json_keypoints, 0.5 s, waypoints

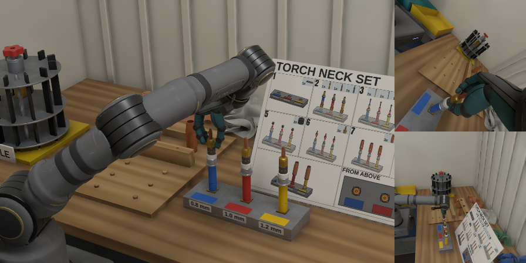R 454 -161 152, 0 0 -100, 18 98 0, 23, tips 13 22 105, 17 58 105, 3 57 105. Base. Camera -610 -789 792, 76 47 -45, 51 -86 -5
{"arm": {"points": [454.7, -161.5, 272.3, 450.5, -182.4, 152.3, 458.4, -139.7, 152.4], "thumb": [13.3, 21.6, 104.6], "index": [17.5, 57.9, 105.0], "middle": [3.0, 57.3, 105.1]}, "base": [0.0, 0.0, 0.000]}

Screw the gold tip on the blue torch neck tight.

{"arm": {"points": [454.2, -160.7, 273.8, 450.7, -177.1, 153.7, 456.7, -143.7, 153.8], "thumb": [12.3, 26.6, 104.6], "index": [17.5, 53.9, 105.0], "middle": [3.0, 52.3, 105.1]}, "base": [0.1, 0.2, 0.000]}
